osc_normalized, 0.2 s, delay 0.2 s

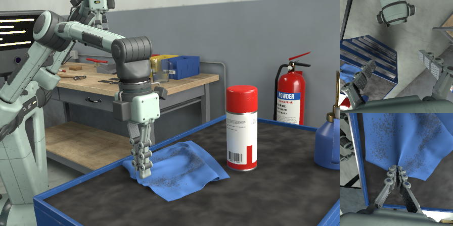R 530 -528 26, 0 0 -100, 64 -77 0, 3. L 406 -36 244, 0 0 -100, 0 100 0, 116. Camera 576 -1196 331, 3 96 -27, 100 -4 -6

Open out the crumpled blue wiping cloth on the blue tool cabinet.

[-0.032, -0.042, 0.082, 0.000, 0.000, 0.000, 0.91, 0.000, 0.000, 0.000, 0.000, 0.000, 0.000, -1.00]
